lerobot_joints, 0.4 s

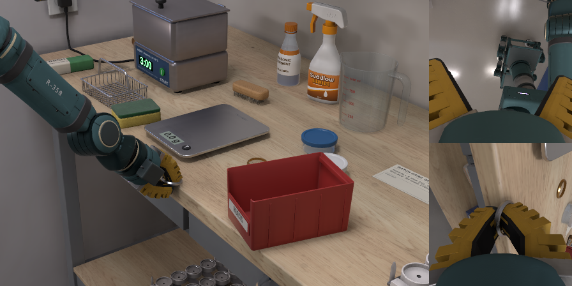R joints -57 83 -44 91 21 -8 116, 648 102 903, 71 1 -70, 70 1 71, 0. L joints 0 9 4 100 -22 73 10, 483 256 1249, 0 0 -100, 0 -100 0, 87. Torso joints 180. Camera 78 -866 1551, 51 73 -45, 82 -57 0
{"right_j1.pos": -56.9, "right_j2.pos": 83.4, "right_j3.pos": -43.7, "right_j4.pos": 90.7, "right_j5.pos": 21.3, "right_j6.pos": -8.1, "right_j7.pos": 116.2, "right_grip.pos": 0, "left_j1.pos": 0.4, "left_j2.pos": 9.1, "left_j3.pos": 3.6, "left_j4.pos": 100.1, "left_j5.pos": -21.6, "left_j6.pos": 73.1, "left_j7.pos": 9.8, "left_grip.pos": 100, "t1.pos": 179.9}

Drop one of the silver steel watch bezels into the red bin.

{"right_j1.pos": -57.0, "right_j2.pos": 81.9, "right_j3.pos": -43.8, "right_j4.pos": 90.9, "right_j5.pos": 21.0, "right_j6.pos": -7.0, "right_j7.pos": 115.6, "right_grip.pos": 0, "left_j1.pos": 0.4, "left_j2.pos": 9.1, "left_j3.pos": 3.6, "left_j4.pos": 100.2, "left_j5.pos": -21.6, "left_j6.pos": 73.1, "left_j7.pos": 9.9, "left_grip.pos": 100, "t1.pos": 179.9}
